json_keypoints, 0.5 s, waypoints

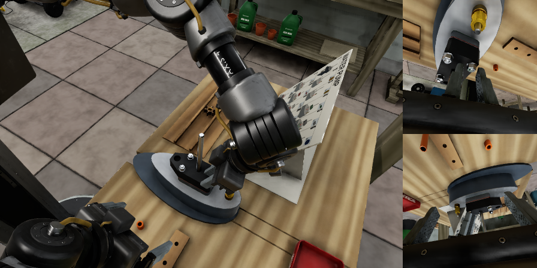R 466 -7 992, 17 56 -81, -96 29 0, 110. L 544 162 947, -47 -2 -88, 5 -100 0, 22. Base. Camera 602 -128 1468, -18 61 -77, 94 34 5
{"right": {"points": [445.5, -74.5, 1089.5, 528.3, -25.9, 992.5, 404.3, 12.0, 992.4]}, "left": {"points": [600.3, 164.2, 1053.0, 545.2, 140.5, 946.8, 543.2, 182.6, 946.9]}, "base": [0.0, 0.0, 0.000]}

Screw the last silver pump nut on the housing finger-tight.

{"right": {"points": [445.2, -74.4, 1089.4, 528.0, -25.9, 992.5, 404.1, 12.1, 992.2]}, "left": {"points": [596.8, 179.5, 1052.3, 551.1, 140.8, 946.2, 536.8, 180.4, 946.3]}}
